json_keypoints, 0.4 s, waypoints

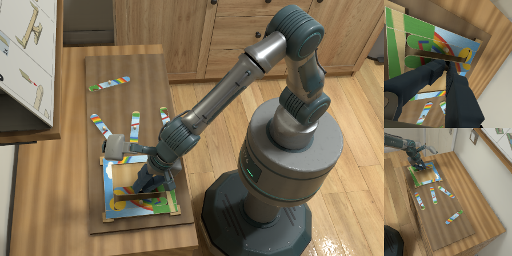R 623 124 57, 40 -8 -91, 90 -15 40, 8. Camera 800 729 1143, -28 -55 -78, -94 34 10
{"arm": {"points": [575.6, 132.9, 166.9, 610.5, 125.7, 51.5, 636.0, 121.5, 62.9]}}

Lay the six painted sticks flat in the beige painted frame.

{"arm": {"points": [576.5, 136.6, 158.5, 611.6, 130.2, 43.1, 637.3, 125.9, 54.6]}}
